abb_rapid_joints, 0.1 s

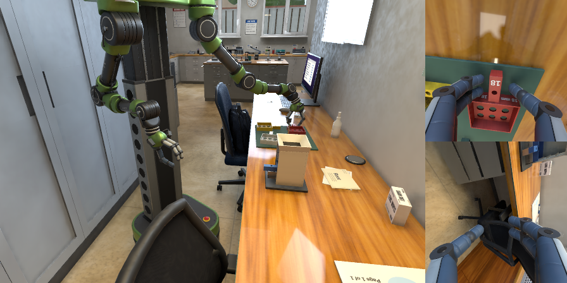R joints -3 -46 140 0 -85 -11, 301 -192 118, 74 16 -66, 63 18 75, 42, tips 0 -30 145, 12 29 147, -12 29 147. L joints 66 37 44 31 -56 141, 393 760 32, 6 -18 -98, 82 56 -5, 42, tips 0 30 145, 12 -29 147, -12 -29 147. Torso joints 649. Base. Camera 1010 -728 600, -62 67 -41, 74 67 -1
T_ROB_R: MoveAbsJ [-2.6,-46.0,139.8,0.0,-84.8,-11.4], vmax, fine, tool0;
T_ROB_R: g_MoveTo 42.2;
T_ROB_R: Set_thumb [0.0,-30.3,145.2];
T_ROB_R: Set_index [11.5,29.0,146.7];
T_ROB_R: Set_middle [-11.5,29.0,146.7];
T_ROB_L: MoveAbsJ [65.8,37.1,44.4,31.0,-56.4,140.8], vmax, fine, tool0;
T_ROB_L: g_MoveTo 41.8;
T_ROB_L: Set_thumb [0.0,30.0,145.3];
T_ROB_L: Set_index [11.5,-28.6,146.8];
T_ROB_L: Set_middle [-11.5,-29.3,146.7];
Set_torso [648.6];
Set_base [0.0,0.0,0.0];

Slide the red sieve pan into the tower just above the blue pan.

T_ROB_R: g_MoveTo 42.4;
T_ROB_R: Set_thumb [0.0,-30.3,146.0];
T_ROB_R: Set_index [11.5,29.5,146.5];
T_ROB_R: Set_middle [-11.5,29.5,146.5];
T_ROB_L: MoveAbsJ [65.9,37.2,43.8,31.3,-55.8,140.4], vmax, fine, tool0;
T_ROB_L: g_MoveTo 42.3;
T_ROB_L: Set_thumb [0.0,30.3,145.4];
T_ROB_L: Set_index [11.5,-28.3,146.8];
T_ROB_L: Set_middle [-11.5,-29.1,146.9];
